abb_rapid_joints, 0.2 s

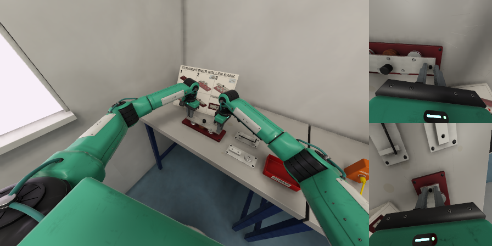R joints 70 5 -67 66 -117 100 165, 681 26 55, 0 1 -100, -94 35 1, 18. L joints 73 29 -70 66 -109 94 -168, 739 234 55, 0 0 -100, 38 92 0, 18. Torso joints 641. Base. Camera 134 32 577, 68 27 -68, 37 -93 0
T_ROB_R: MoveAbsJ [69.9,4.6,-66.7,65.5,-117.3,99.7,165.0], vmax, fine, tool0;
T_ROB_R: g_MoveTo 17.9;
T_ROB_L: MoveAbsJ [73.1,28.6,-69.7,66.3,-109.0,94.4,-168.1], vmax, fine, tool0;
T_ROB_L: g_MoveTo 18.1;
Set_torso [641.0];
Set_base [0.0,0.0,0.0];

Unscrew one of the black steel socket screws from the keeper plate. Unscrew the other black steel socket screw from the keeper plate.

T_ROB_R: MoveAbsJ [70.0,4.4,-66.7,65.3,-117.3,99.7,164.9], vmax, fine, tool0;
T_ROB_R: g_MoveTo 0.0;
T_ROB_L: MoveAbsJ [73.1,28.5,-69.7,66.0,-108.9,94.3,-168.8], vmax, fine, tool0;
T_ROB_L: g_MoveTo 0.1;
